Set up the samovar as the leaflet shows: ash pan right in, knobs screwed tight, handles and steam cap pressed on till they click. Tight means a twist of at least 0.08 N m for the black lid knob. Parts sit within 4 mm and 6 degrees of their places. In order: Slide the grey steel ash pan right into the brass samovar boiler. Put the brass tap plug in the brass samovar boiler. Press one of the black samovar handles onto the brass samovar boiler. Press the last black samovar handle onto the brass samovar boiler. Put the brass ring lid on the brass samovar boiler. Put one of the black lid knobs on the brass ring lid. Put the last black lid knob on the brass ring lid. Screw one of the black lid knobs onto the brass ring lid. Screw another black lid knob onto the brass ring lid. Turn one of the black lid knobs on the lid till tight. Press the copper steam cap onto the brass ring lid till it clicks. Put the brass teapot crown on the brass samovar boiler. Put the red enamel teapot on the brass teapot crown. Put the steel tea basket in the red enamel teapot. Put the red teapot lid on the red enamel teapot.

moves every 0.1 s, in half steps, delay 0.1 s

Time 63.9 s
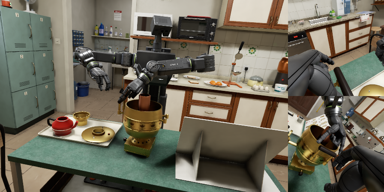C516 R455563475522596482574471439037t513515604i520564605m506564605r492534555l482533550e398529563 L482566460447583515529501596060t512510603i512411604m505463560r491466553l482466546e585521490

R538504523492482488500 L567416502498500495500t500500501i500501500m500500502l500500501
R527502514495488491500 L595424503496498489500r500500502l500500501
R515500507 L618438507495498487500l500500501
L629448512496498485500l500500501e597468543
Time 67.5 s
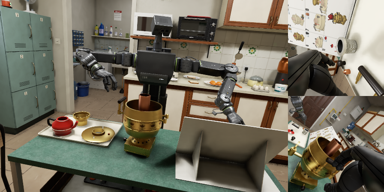C516 R462564478531593480577463449037t513515604i520564605m506564605r492534555l482533550e398531564 L645611475561579489518501598059t512510603i512414605m505463562r491466555l482467550e653538560

L501522503
hold
L499500502
hold
hold
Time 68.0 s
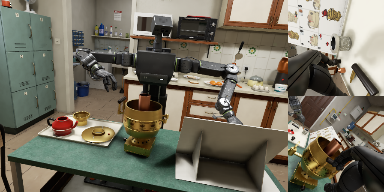C516 R462564478531593480577463449037t513515604i520564605m506564605r492534555l482533550e398531564 L646617475562578489517501599059t512510603i512414605m505463562r491466555l482467550e653538557

hold
R499500502
L497498501
hold
R499500502
L497500501
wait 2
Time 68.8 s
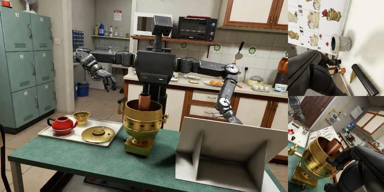C516 R462564478531593480577463449037t513515604i520564605m506564605r492534555l482533550e398531564 L646617475562578489517501599059t512510603i512414605m505463562r491466555l482467550e653538556

L498514505
L498530510
L497548512
L500556511501500498500
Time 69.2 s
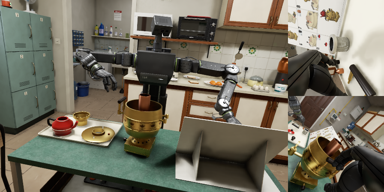C516 R462564478531593480577463449037t513515604i520564605m506564605r492534555l482533550e398531564 L646618475562578489517501599059t512510603i512413605m505463562r491466555l482467550e653538555

L499554508
L500544504t500496502i500503501
L498528504t500491502i500505501
L498514504i500505500
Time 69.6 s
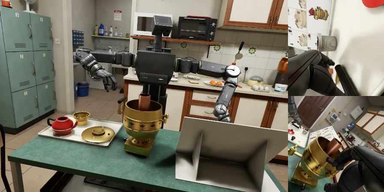C516 R462564478531593480577463449037t513515604i520564605m506564605r492534555l482533550e398531564 L646629477562578489517500599058t512509603i512414605m505463562r491466555l482467550e651539548

Lt501501500i500502500
Lt502493503i500506502m500500499l500500499
Lt503485504i501515503m500500497r500500497l500500498
L502498501t501478503i501522502
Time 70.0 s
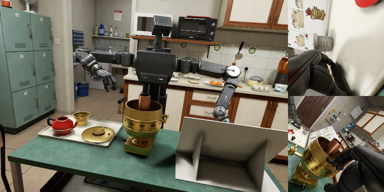C516 R462564478531593480577463449037t513515604i520564605m506564605r492534555l482533550e398531564 L645631477562578489517500599054t512507604i512417605m505463562r491466555l482467550e651540547

L501488503m500500497l500500498
L501474503t501479503m500500497r500500498l501500498
L497456501t501479502r500500498
R498498504 L495446502m500500497r500500498l501500498
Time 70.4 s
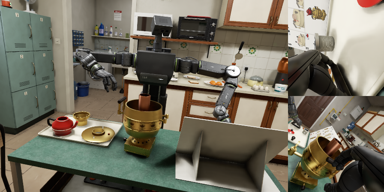C516 R462564478531593480577463449037t513515604i520564605m506564605r492534555l482533550e398531564 L646629477562578489517500599051t513505605i512420606m505463558r491466552l482467547e651540548

L497448503
L498458504500500500500t499479502m500500498r500500498l500500498
L501476503m500500498r500499498
L499488502
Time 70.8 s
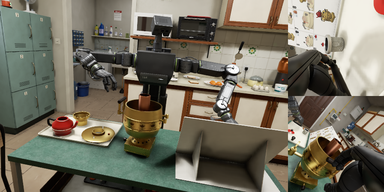C516 R462564478531593480577463449037t513515604i520564605m506564605r492534555l482533550e397531564 L645621477562578489517500599050t513504605i512420606m505463556r491466551l483467546e653538555

hold
Lm500499498r500499498l500499499
hold
hold
R503498503 L501488503
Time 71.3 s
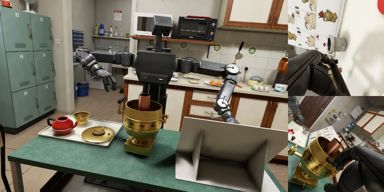C516 R462564478531593480577463449037t513515604i520564605m506564605r492534555l482533550e398531564 L645619477562578489517500599050t512504605i512420606m505463553r492465548l482466544e653538556

R505498504 L501474503e503490512
R505498504 L488452497500500504500
L470436493501500512500
L446426484504502520500
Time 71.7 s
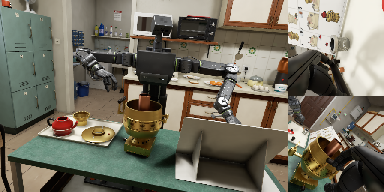C516 R462564478531593480577463449037t513515604i520564605m506564605r492534555l482533550e398531564 L645616477562578489517500599050t512504605i512420606m505462552r492465547l482466543e653537558

L425424477504502526500
L410428471506504531500
L404436470507504534500
R501500503 L404444470506504536500
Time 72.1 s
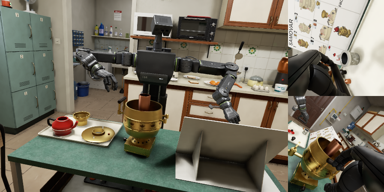C516 R462564478531593480577463449037t513515604i520564605m506564605r492534555l482533550e398531564 L633603474550586491518500598050t512504605i512420606m505462552r492465547l482466543e653536559

L405450473508502536500
L409454473508502536500
L409456473507504538500
L413456470507504538500
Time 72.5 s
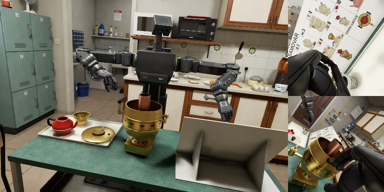C516 R463564478531593480577463449037t513515604i520564605m506564605r492534555l482533550e398531564 L615594468530595495520499598050t512504605i512420606m505462552r492465547l482466543e652535552

L417456470509504539500
L421454471509504539500
L423454472508502541500
L420454473508502541500
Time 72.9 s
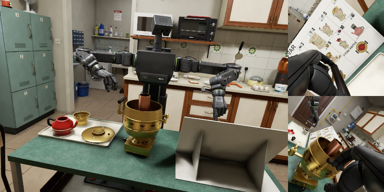C516 R463564478531593480577463449037t513515604i520564605m506564605r492534555l482533550e398531564 L600587463507600499522499597050t512504605i512420606m505462552r492465547l482466543e650534544

L418458472509502539500
L416458471509504539500
L415460471509504539500
L412458472509504539500
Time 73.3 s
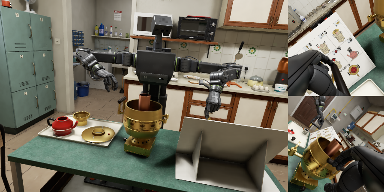C516 R463564478531593480577463449037t513515604i520564605m506564605r492534555l482533550e397531564 L585579458483598505524499597050t512504605i512420606m505462552r492465547l482466543e647533535

L410456471509504539500
L412454472509502539500
L413454470510502537500
L413456470508502536500
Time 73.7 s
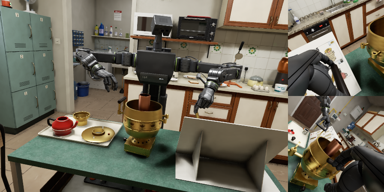C516 R462564478531593480577463449037t513515604i520564605m506564605r492534555l482533550e398531564 L568572453461591512527499596050t512504605i512420606m505462552r492465547l482466543e642532526

L406456469509502535500
Re501502498 L403458467509502535500e452498441
L399462466508502532500
L406476469506502527500
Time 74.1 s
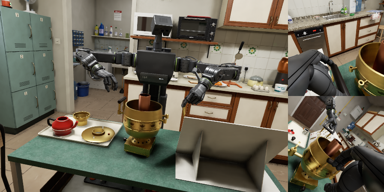C516 R462564478531593480577463449037t513515604i520564605m506564605r492534555l482533550e397531564 L553565448445582517528499596050t511504605i512420606m505462552r492465547l482466543e635533516

L418492477504500521500
L448512488502500514500
L477520496
L497516503
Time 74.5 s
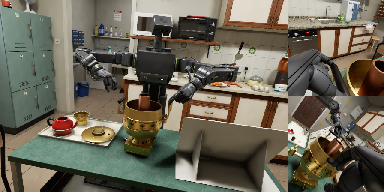C516 R462564478531593480577463449037t513515604i520564605m506564605r492534555l482533550e397531564 L537561442433571521530499596050t511504605i512420606m505462552r492465547l482466543e627534508

hold
R501498503 L501502503
hold
hold
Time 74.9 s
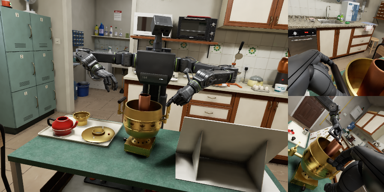C516 R462564478531593480577463449037t513515604i520564605m506564605r492534555l482533550e397531564 L535564442432570522529499596050t511504605i512420606m505462552r492465547l482466543e627535507

L498500505504498502500t502480502i501520501r500499499l500499499
L494502508505496504500
hold
hold
L500506504
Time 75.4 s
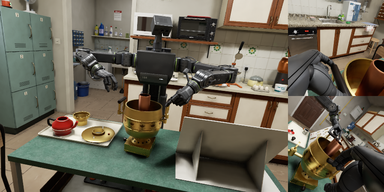C516 R462564478531593480577463449037t513515604i520564605m506564605r492534555l482533550e397531564 L534564443430568522528498596050t512504605i513421606m505462552r492464547l482465542e627535507

L501514503
L503522503
L503524503
L502526505
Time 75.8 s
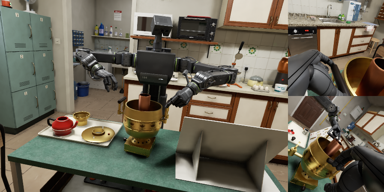C516 R462564478531593480577463449037t513515604i520564605m506564605r492534555l482533550e397531564 L534566443430568522528498596050t512504605i513421606m505462552r492464547l482465542e627536507

L500528504
L499524502
L498520504e495502496
L500514504t498480502i501518501
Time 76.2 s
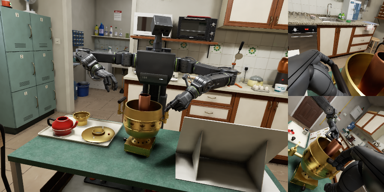C516 R462564478531593480577463449037t513515604i520564605m506564605r492534555l482533550e397531564 L534571443430568522528498596051t514505605i513421606m505462552r492464547l482465542e627538508

hold
L500504500
L500498500
L497492501
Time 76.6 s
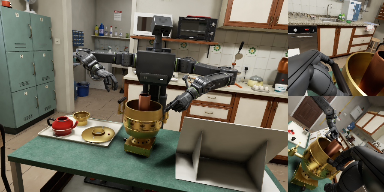C516 R462564479531593480577462449037t513515604i520564605m506564605r492534555l482533550e398531564 L535571444430568521528498596051t515505605i514421606m505462552r492464547l482465542e627538508

L497488501
L499488502
hold
hold
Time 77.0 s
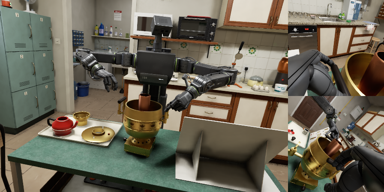C516 R462564478531593480577463449037t513515604i520564605m506564605r492534555l482533550e398531564 L534571444430568522528498596051t511505605i513421606m505462552r492464547l482465542e627537508

hold
R500490504500504500500t500494500i500506500m500506500 L502496501t501490502i501509501
R494482504501510503500t500489500i500512500m500511500 L502498501t501500500i501500500
R474484504504520506500t500484500i500516500m500516500 L502500501t500501500i500499500
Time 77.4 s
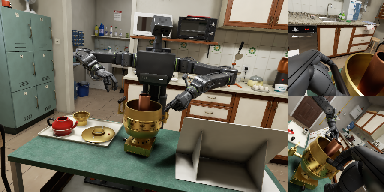C516 R462563478531593479577463448042t513512605i520567605m506567605r492534555l482533550e397531564 L534570443430568522528498596052t511506604i512421606m505462552r492464547l482465542e627537508

R451496502507532510500t500482500i500517500m500517500 Lt500501500i500498500
R436522502510544511500t500484499i500514499m500515500 L504498502t500501500i500498500
R436548502512554512500 L506494501t500501500i500498500
R452570500514558513500 L516484498t500502500i500495499m500501504r500501503l500501503
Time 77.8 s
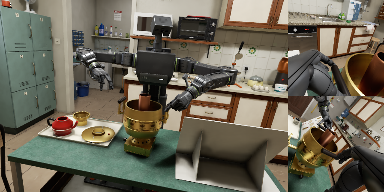C516 R453565479522595479566469431081t512491604i520587605m506587606r492534555l482533550e397530569 L535570443430568522528498596056t511508604i512418606m505462552r492464547l482465542e627537508

R469582501517560512500 L526474496t501502499i500495498m500502506
R483588499517560510500i500501500 L540460489m500501507r500502506l501502505
R488590497517562510500 L550448485498502499500i500496499m500500505r500501503l500501502
R493592497518562508500e508508453 L551442488486508487500m500499504
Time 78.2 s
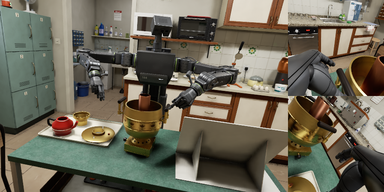C516 R447579478509598483538481410081t513490603i520589604m506589605r492534555l482533550e396532571 L539565442430568522528498596058t512511603i512415605m505464559r492466551l482467546e628537509

R496596500517562506500e512512444 L546442494472518474500r500500502l500500501
R499600502518560504500 L533448504459524464500m500500502r500500503l501500503
R499604502516556503500 L523454512455526464500
R499600502514548502500 L516456518452526465500r500500502
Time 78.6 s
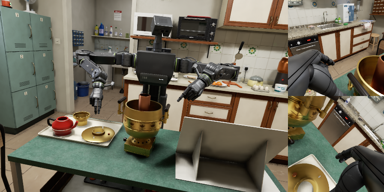C516 R446596478501600493503493400081t513489603i520589604m506589605r492534555l482533550e398534563 L547556441443581515538509592060t512511603i512412604m505463562r492466554l482467549e631533511

R499594502511538500500 L513458519451526467500e511474514
R498574504506522501500 L513458519449528468500
R500552504 L513460519450528471500
R501528503502502501500 L513460519452524474500
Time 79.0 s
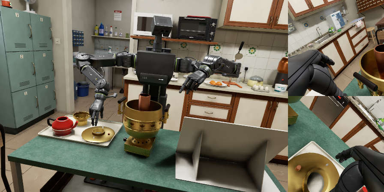C516 R445612478500600499482499402081t512489603i520589604m506589605r492534555l482533550e401540554 L551549443462592496556527579060t512510603i512412604m505463562r492466555l482467550e633529514

L513464519459520479500
L511474514469516486500
R501500503 L507484510480510491500
L503492503491506496500
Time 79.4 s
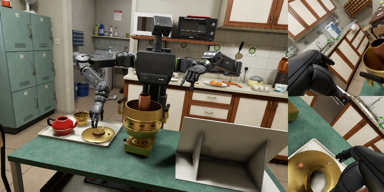C516 R446614479500600500482500402081t512489603i520589604m506589605r492534555l482533550e401541553 L553544445471593477568536564060t512510603i512412604m505463562r492466555l482467550e636528517

L501496503
hold
hold
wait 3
L501498503
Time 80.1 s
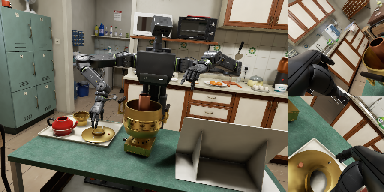C516 R446615479500600500482500402081t512489603i520589604m506589605r492534555l482533550e401541553 L553543445472593476570537562060t512510603i512412604m505463562r492466555l482467550e636528518

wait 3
Ri499500500m499500500r500499505l500499501
Rr499502522l501498512
Ri498500500m498500500r497524543l499509532
Rr497547541l495536539
Rr498550524l493555523
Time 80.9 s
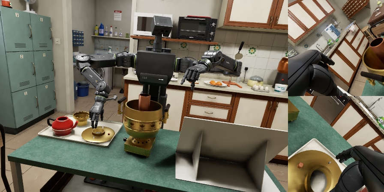C516 R446615479500600500482500402081t512489603i519589604m505589605r491535579l483531564e401541553 L553543445472593476570537562060t512510603i512412604m505463562r492466555l482467550e636528518

Rr500530506l494542506
Rr501514499l499524494
Rr500508498
R500506500t500501501i500499501m500499500r500505499
